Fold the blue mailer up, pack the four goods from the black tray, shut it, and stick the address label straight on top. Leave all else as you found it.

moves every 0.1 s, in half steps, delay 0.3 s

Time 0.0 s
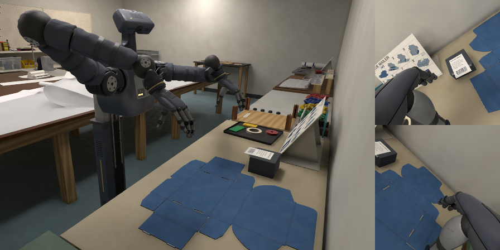C520 R495571437500600500592500461096t515488623i521606624m504606625r487607622l472604602e396497436 L555575528500600500408500539096t515512623i521394624m504394625r487393622l472396602e542551615

hold
R500494500 L500494500
R500482500e500482500 L500482500e500482500
R500464500e500464500 L500464500e500464500
R498452501e498456501 L498452501e500454500
R498450501e497458502 L498450501e502456499
R500456500e498460501 L500456500e502460499
R502460499e500462500 L502460499e500462500
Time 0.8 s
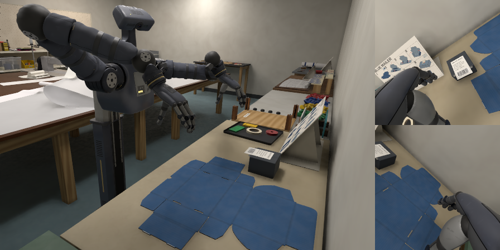C520 R495564437500600500592500461096t515488623i521606624m504606625r487607622l472604602e396490436 L555568528500600500408500539096t515512623i521394624m504394625r487393622l472396602e542545615

R500466500e502462499 L500466500e500464500
R500478500e505466496 L500478500e500472503
hold
hold
hold
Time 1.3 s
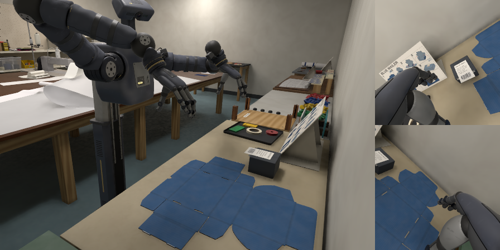C520 R495554437500600500592500461096t515488623i521606624m504606625r487607622l472604602e396480436 L555558528500600500408500539096t515512623i521394624m504394625r487393622l472396602e542535615

hold
hold
B500500502
B500500509
B500500520
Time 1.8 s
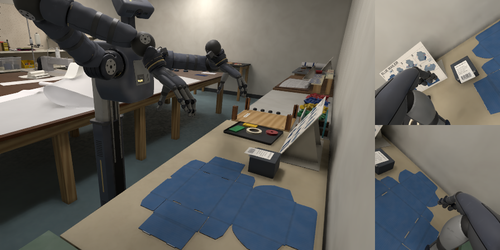C520 R495554437500600500592500461096t515488623i521606624m504606625r487607622l472604602e396480436 L555558528500600500408500539096t515512623i521394624m504394625r487393622l472396602e542535615

R502500503 B500500531
L501500504 B500500540
B500500549
L500500504 B500500557
R501500502 B500500564
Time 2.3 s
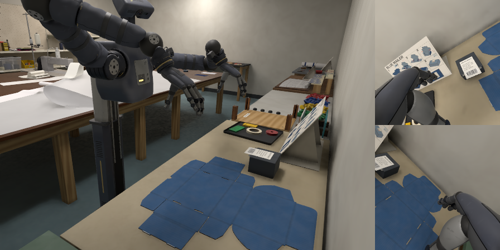C520 R505554444500600500595500469096t515488623i521606624m504606625r487607622l472604602e407480434 L557558540500600500405500531096t515512623i521394624m504394625r487393622l472396602e537534625

B500500570
B500500575
B500500578
B500500580
B500500581
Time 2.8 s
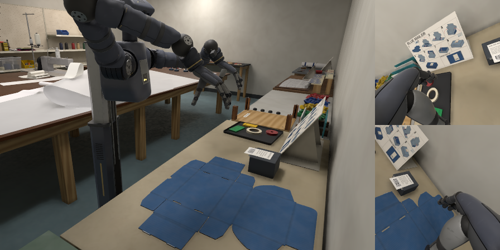C520 R531554467500600500600500493096t515488623i521606624m504606625r487607622l472604602e438480434 L558558573500600500400500507096t515512623i521394624m504394625r487393622l472396602e517535651

B500500581
B500500578
B500500575
B500500570
B500500565
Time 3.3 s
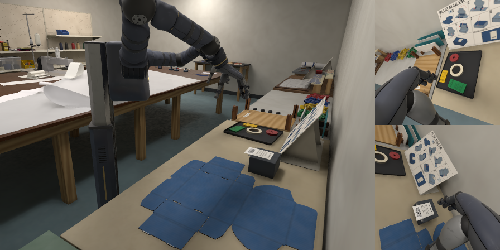C520 R553554504500600500597500523096t515488623i521606624m504606625r487607622l472604602e474479444 L547558613500600500403500477096t515512623i521394624m504394625r487393622l472396602e485535675

B500500558
B500500550
B500500540
B500500531
R499500496 L501500496 B500500521
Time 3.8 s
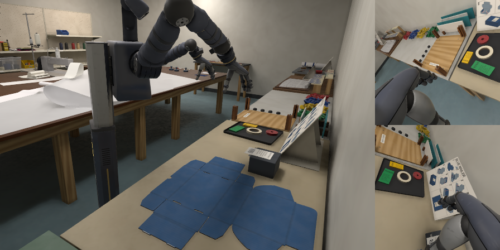C520 R562554535500600500589500545096t515488623i521606624m504606625r487607622l472604602e499479459 L531558640500600500411500455096t515512623i521394624m504394625r487393622l472396602e456535686

B500500511
B496500503
R501500498 L501498498 B485500500
B470500499
B456500499
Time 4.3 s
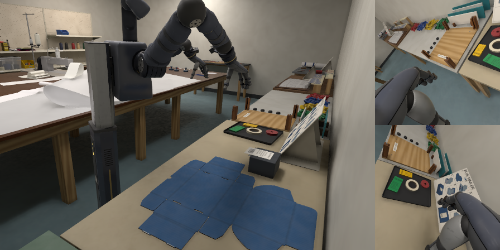C520 R563554545500600500586500551096t515488623i521606624m504606625r487607622l472604602e505480464 L525558647500600500414500449096t515512623i521394624m504394625r487393622l472396602e447535688

L488492492 B447500500
B442500500
B441500501
R504502501 B445500501
B453500501
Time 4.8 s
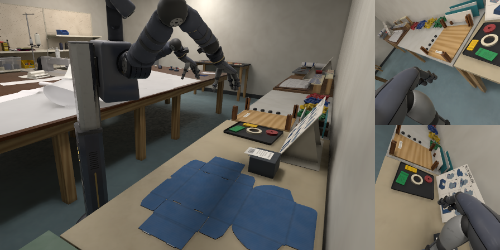C520 R542554532500600500586500551096t515488623i521606624m504606625r487607622l472604602e485480452 L504557635500600500414500449096t515512623i521394624m504394625r487393622l472396602e427534676

B464500500
B478500500
B492500499
B500500493
B501500484
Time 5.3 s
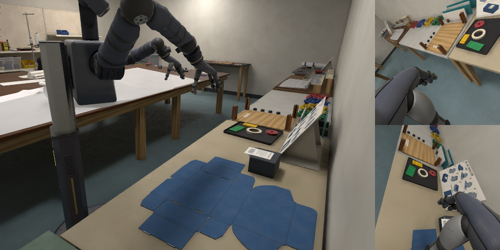C520 R522553520500600500586499551096t515488623i521606624m504606625r487607622l472604602e466480441 L484557623500600500414500449096t515512623i521394624m504394625r487393622l472396602e408534665

B501500474
B500500465
R496496493 L496496493 B500500457
B500500450
L504502501 B500500443
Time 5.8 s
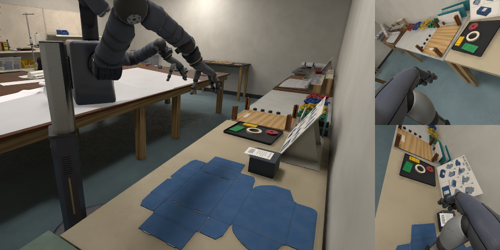C520 R522554511500600500589500545096t515488623i521606624m504606625r487607622l472604602e459480435 L491558616500600500411500455096t515512623i521394624m504394625r487393622l472396602e417535662

R502502500 L504502501 B500500436
B500500430
B500500425
R496500498 L498498498 B500500422
B500500420
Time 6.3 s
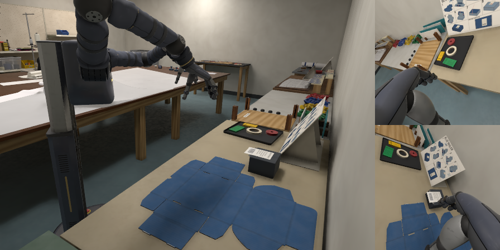C520 R513554481500600500597500524096t515488623i521606624m504606625r487607622l472604602e435480421 L507558590500600500403500476096t515512623i521394624m504394625r487393622l472396602e444535651

R500500500 B500500418
B500500417
B500500418
B500500420
R498498501 B500500423
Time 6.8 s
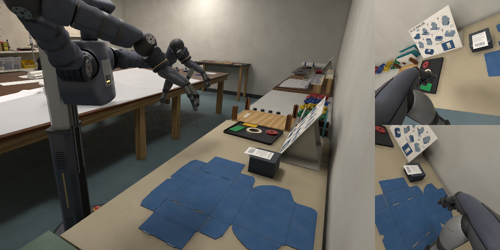C520 R491554444500600500600500494096t515488623i521606624m504606625r487607622l472604602e398480410 L518558550500600500400500506096t515512623i521394624m504394625r487393622l472396602e477535627

B500500427
B500500431
B500500437
R501500502 B500500444
B500500451
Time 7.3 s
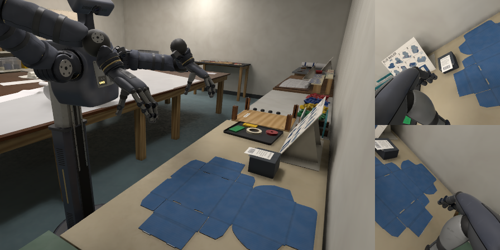C520 R464554419500600500595500468096t515488623i521606624m504606625r487607622l472604602e369480410 L517558515500600500405500531096t515512623i521394624m504394625r487393622l472396602e495534603

B500500459
B500500468
L501500504 B500500477
R503500503 B500500486
B500500494
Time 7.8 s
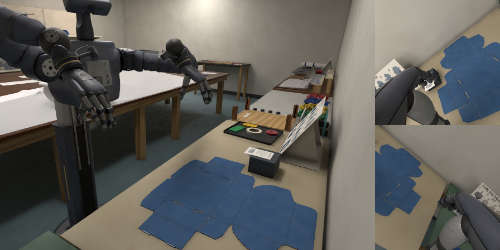C520 R440554405500600500587500450096t515488623i521606624m504606625r487607622l472604602e342480416 L510558489500600500413500550096t515512623i521394624m504394625r487393622l472396602e508534576

hold
hold
hold
hold
E503501
